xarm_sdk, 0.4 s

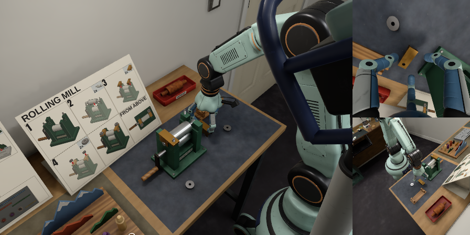R 361 -102 70, 1 0 -100, 17 99 0, 63, tips 0 -39 147, 34 20 146, -34 20 147. Base. Camera 47 519 820, 40 -56 -73, -81 -59 0
arm.set_servo_cartesian([360.8, -101.5, 70.0, -179.9, 0.6, 170.4])
arm.set_gripper_position(374)
arm.move_thumb(0.0, -39.2, 146.8)
arm.move_index(33.9, 19.7, 146.4)
arm.move_middle(-34.0, 19.9, 146.6)
base.move(0.0, 0.0, 0.0)

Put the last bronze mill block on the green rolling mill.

arm.set_servo_cartesian([362.7, -103.1, 35.1, -179.9, 0.6, 167.9])
arm.set_gripper_position(376)
arm.move_thumb(0.0, -39.1, 146.8)
arm.move_index(33.8, 19.7, 146.2)
arm.move_middle(-34.1, 20.0, 146.5)
base.move(-0.2, -0.1, 0.0)
